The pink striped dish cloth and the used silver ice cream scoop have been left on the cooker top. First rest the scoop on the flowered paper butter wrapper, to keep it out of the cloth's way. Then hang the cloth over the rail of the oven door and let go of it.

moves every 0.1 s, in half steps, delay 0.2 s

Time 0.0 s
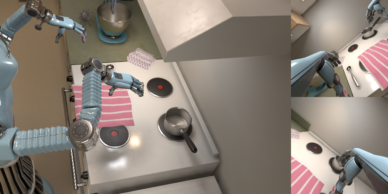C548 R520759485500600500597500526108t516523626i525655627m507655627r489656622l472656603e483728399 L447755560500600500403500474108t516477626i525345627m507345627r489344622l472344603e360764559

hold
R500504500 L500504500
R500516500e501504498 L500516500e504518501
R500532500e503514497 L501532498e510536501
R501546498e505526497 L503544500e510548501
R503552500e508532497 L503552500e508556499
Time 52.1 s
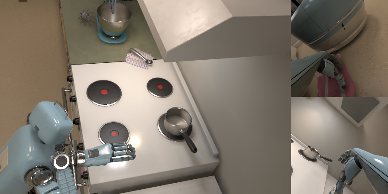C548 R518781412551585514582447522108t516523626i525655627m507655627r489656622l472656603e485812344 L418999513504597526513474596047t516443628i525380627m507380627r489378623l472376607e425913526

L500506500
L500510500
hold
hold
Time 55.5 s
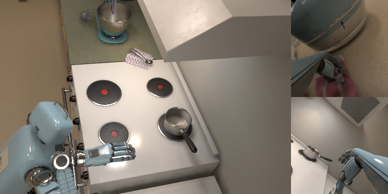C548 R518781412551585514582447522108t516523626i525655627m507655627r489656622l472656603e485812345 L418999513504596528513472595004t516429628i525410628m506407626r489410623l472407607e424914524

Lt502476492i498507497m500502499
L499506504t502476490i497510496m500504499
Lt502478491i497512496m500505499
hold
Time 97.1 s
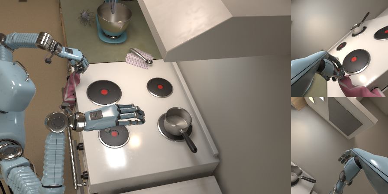C548 R518720412551585513582447523108t516523626i525655627m507655627r489656622l472656603e462750338 L459789541499600500402499480000t514417625i525409628m506406628r489410623l472407607e360777560

L491510498499512504500
L491510498497512503500
L491512498499514502500
L491512498500514503500
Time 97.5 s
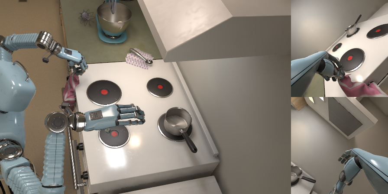C548 R518720412551585513582447523108t516523626i525655627m507655627r489656622l472656603e462750338 L457792541496600500401496490000t514417625i525409628m506406628r489410623l472407607e358780559

L493510496500512503500
L493510496500512503500
L491512498500514503500
L491512498499514504500
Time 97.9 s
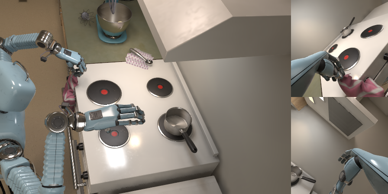C548 R518720412551585513582447523108t516523626i525655627m507655627r489656622l472656603e462750338 L455795540494600500400494500000t514417625i525409628m506406628r489410623l472407607e357783559

L491510498499512504500
L490510496500512503500
L490510496502514504500
L490510496502514504500
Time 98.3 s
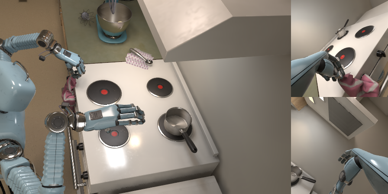C548 R518720412551585513582447523108t516523626i525655627m507655627r489656622l472656603e462750338 L453797539492600500401492510000t514417625i525409628m506406628r489410623l472407607e356785558

L491508498502514504500
L490508496500514506500
L490508496500514506500
L490508496502514504500
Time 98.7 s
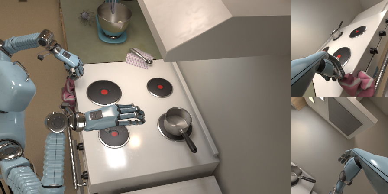C548 R518720412551585513582447523108t516523626i525655627m507655627r489656622l472656603e462750338 L451799539489599503403489520000t514417625i525409628m506406628r489410623l472407607e356786558

L491508495502514504500
L491508495502516504500
L490508496502516504500
L490506496502514504500e497494500
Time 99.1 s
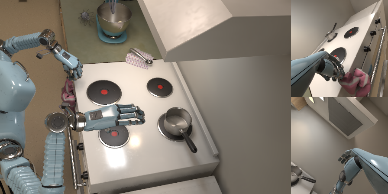C548 R518720412551585513582447523108t516523626i525655627m507655627r489656622l472656603e462750338 L449801538486599505406485530000t514417625i525409628m506406628r489410623l472407607e357786558

L490506496502514504500
L490508496502514504500
L491508498502514504500
L491508498499512504500
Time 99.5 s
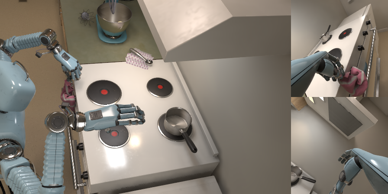C548 R518720412551585513582447523108t516523626i525655627m507655627r489656622l472656603e462750338 L447803538484598508410482541000t514417625i525409628m506406628r489410623l472407607e357786558

L494506498500508503500
L497502497502504501500
hold
hold
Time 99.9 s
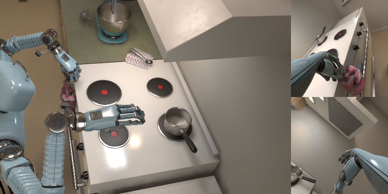C548 R518720412551585513582447523108t516523626i525655627m507655627r489656622l472656603e462750338 L445805537482598510415480548000t514416625i525409628m506406628r489410623l472407607e357786559

hold
L500490513498500499500
L498482527497496497500
L497476537498494496500
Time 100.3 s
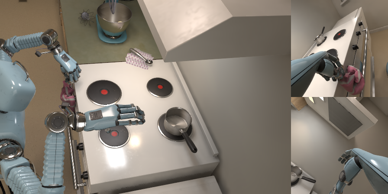C548 R518720412551585513582447523108t516523626i525655627m507655627r489656622l472656603e462750338 L445804537482598510415479549000t514416625i525409628m506406628r489410623l472407607e357785559

L497472540498494496500
L499468541498494496500
L497468543498494496500
L497470543498494496500
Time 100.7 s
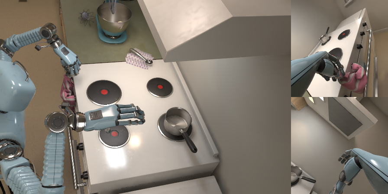C548 R518720412551585513582447523108t516523626i525655627m507655627r489656622l472656603e462750338 L444799545485599507413483545000t514417625i525409628m506406628r489410623l472407607e357786559

L497472543500494494500
L499474541500494494500
L497476540498494496500
L494480540498494496500
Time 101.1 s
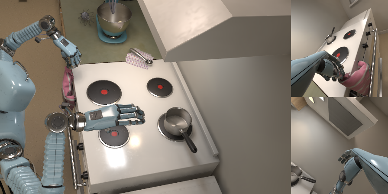C548 R518720412551585513582447523108t516523626i525655627m507655627r489656622l472656603e462750338 L444793555488599505410487542000t514416625i525409628m506406628r489410623l472407607e358785559

L493482539
L493484536500496497500e497488500
L494486534500496497500
L493488533
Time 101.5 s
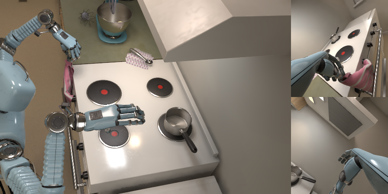C548 R518720412551585513582447523108t516523626i525655627m507655627r489656622l472656603e462750338 L443788563491600503408490539000t514416625i525409628m506406628r489410623l472407607e360784560

L493488533500498497500
L493490533500496497500
L493490533
L494488532500498500500
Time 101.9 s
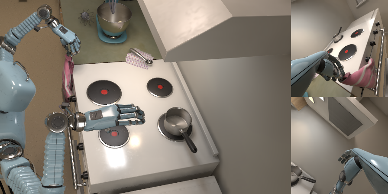C548 R518720412551585513582447523108t516523626i525655627m507655627r489656622l472656603e462750338 L442786571493600502407493537000t514416625i525409628m506406628r489410623l472407607e360782560

L492490530500498497500
L492492528500498497500
L493492523
L497494513500498500500
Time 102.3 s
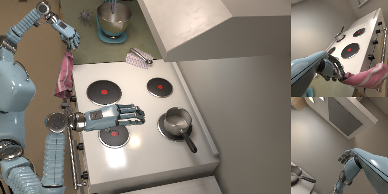C548 R518720412551585513582447523108t516523626i525655627m507655627r489656622l472656603e462750338 L440784578495600501407495535000t514416625i525409628m506406628r489410623l472407607e361780560

hold
hold
L500500500
hold
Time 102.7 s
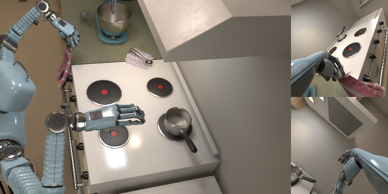C548 R518720412551585513582447523108t516523626i525655627m507655627r489656622l472656603e462750338 L440783580495600501406495534000t514416625i525409628m506406628r489410623l472407607e362779560

hold
hold
hold
hold
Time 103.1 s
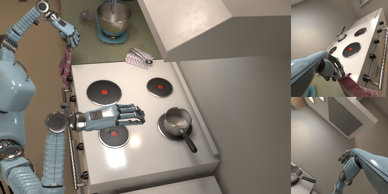C548 R518720412551585513582447523108t516523626i525655627m507655627r489656622l472656603e462750338 L440783580495600501406495534000t514416625i525409628m506406628r489410623l472407607e362779560

hold
hold
hold
hold
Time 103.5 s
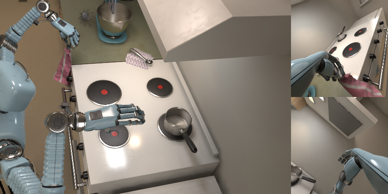C548 R518720412551585513582447523108t516523626i525655627m507655627r489656622l472656603e462750338 L440783580495600501406495534000t514416625i525409628m506406628r489410623l472407607e362779560

hold
hold
hold
hold
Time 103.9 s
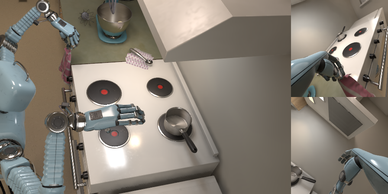C548 R518720412551585513582447523108t516523626i525655627m507655627r489656622l472656603e462750338 L440783580495600501406495534000t514416625i525409628m506406628r489410623l472407607e362779560

hold
hold
hold
hold
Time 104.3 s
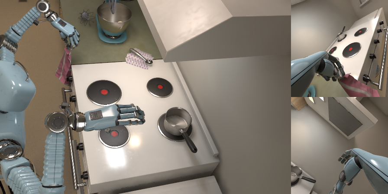C548 R518720412551585513582447523108t516523626i525655627m507655627r489656622l472656603e462750338 L440783580495600501406495534000t514416625i525409628m506406628r489410623l472407607e362779560

hold
hold
hold
hold
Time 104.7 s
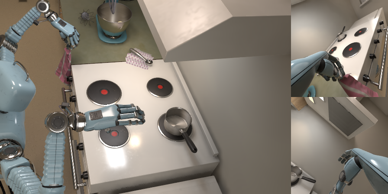C548 R518720412551585513582447523108t516523626i525655627m507655627r489656622l472656603e462750338 L440783580495600501406495534000t514416625i525409628m506406628r489410623l472407607e362779560

hold
hold
hold
hold
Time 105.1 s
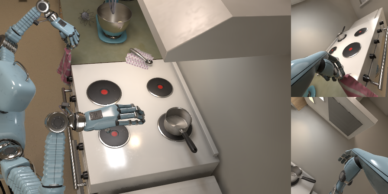C548 R518720412551585513582447523108t516523626i525655627m507655627r489656622l472656603e462750338 L440783580495600501406495534000t514416625i525409628m506406628r489410623l472407607e362779560

hold
hold
hold
hold
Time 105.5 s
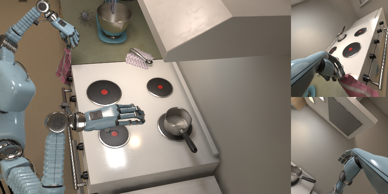C548 R518720412551585513582447523108t516523626i525655627m507655627r489656622l472656603e462750338 L440783580495600501406495534000t514416625i525409628m506406628r489410623l472407607e362779560

hold
hold
hold
hold
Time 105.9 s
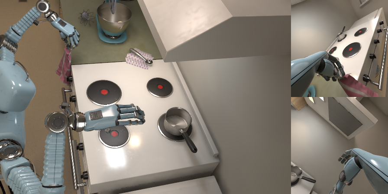C548 R518720412551585513582447523108t516523626i525655627m507655627r489656622l472656603e462750338 L440783580495600501406495534000t514416625i525409628m506406628r489410623l472407607e362779560

hold
L491486495500498500500
L481474489500496500500
L472462484501494498500
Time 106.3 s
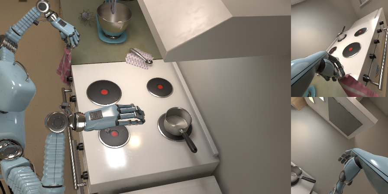C548 R518720412551585513582447523108t516523626i525655627m507655627r489656622l472656603e462750338 L439782580495600501406495534000t514416625i525409628m506406628r489410623l472407607e362779560

L466452481500492500500
L462448480500490500500
L464448477500490500500
L468448473499490502500e488478495
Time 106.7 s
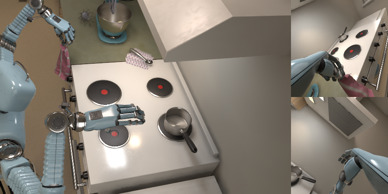C548 R518720412551585513582447523108t516523626i525655627m507655627r489656622l472656603e462750338 L433774577495600501404495529000t514416625i525409628m506406628r489410623l472407607e361779560

L475448465499488502500e482472493
L484452457499486502500e487478494
L495456451500484500500
L503460447500482500500
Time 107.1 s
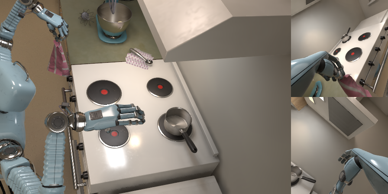C548 R518720412551585513582447523108t516523626i525655627m507655627r489656622l472656603e462750339 L427761569495600501402495518000t514416625i525409628m506406628r489410623l472407607e357775559

L507462446500482500500
L509462444499482502500
L510464443499482502500
L513470442500484500500
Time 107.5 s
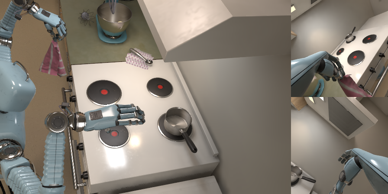C548 R518720412551585513582447523108t516523626i525655627m507655627r489656622l472656603e462750338 L428754559495600501400495506000t514416625i525409628m506406628r489410623l472407607e358772559

L513474442498484499500
L514480444498482499500
L516484442500482500500
L518490442500484500500
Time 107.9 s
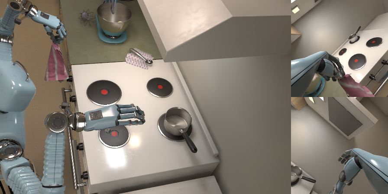C548 R518720412551585513582447523108t516523626i525655627m507655627r489656622l472656603e462750338 L430748546495600499400495493000t514416625i525409628m506406628r489410623l472407607e362765559

L520496443500484500500
L519500445497484500500
L519502445497484500500
L520502446500484500500
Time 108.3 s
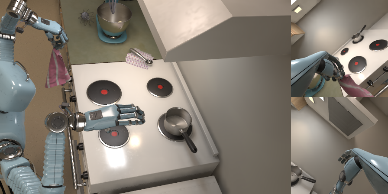C548 R518720412551585513582447523108t516523626i525655627m507655627r489656622l472656603e462750339 L434746534495600499402495479000t514416625i525409628m506406628r489410623l472407607e366759558

L520504446500484500500
L520504446500486500500
L520504446500486500500
L519502448498484499500
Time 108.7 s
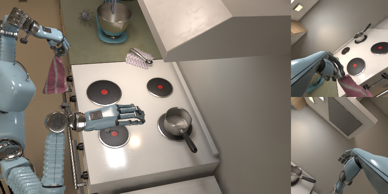C548 R518720412551585513582447523108t516523626i525655627m507655627r489656622l472656603e462750339 L439747522495600498406495468000t514416625i525409628m506406628r489410623l472407607e372750557

L518502449498484499500
L515502458500488500500
L511502469500492500500
L505500485
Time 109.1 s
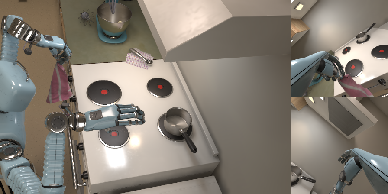C548 R518720412551585513582447523108t516523626i525655627m507655627r489656622l472656603e462750339 L443748510496600498410495457000t514416625i525409628m506406628r489410623l472407607e379740553

L501500496
hold
hold
hold
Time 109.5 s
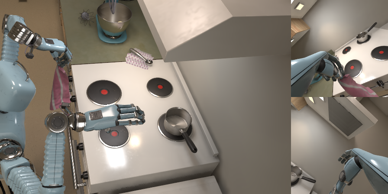C548 R518720412551585513582447523108t516523626i525655627m507655627r489656622l472656603e462750338 L444748508496600498411495455000t514416625i525409628m506406628r489410623l472407607e381736550

hold
hold
hold
hold
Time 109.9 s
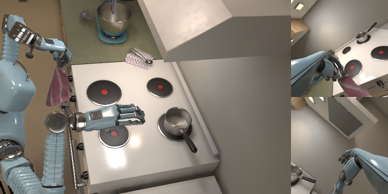C548 R518720412551585513582447523108t516523626i525655627m507655627r489656622l472656603e462750338 L444748508496600498411495455000t514416625i525409628m506406628r489410623l472407607e381737550

hold
hold
hold
hold
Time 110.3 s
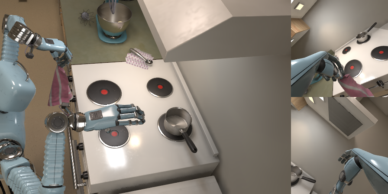C548 R518720412551585513582447523108t516523626i525655627m507655627r489656622l472656603e462750338 L444748508496600498411495455000t514416625i525409628m506406628r489410623l472407607e381737550

hold
hold
hold
hold
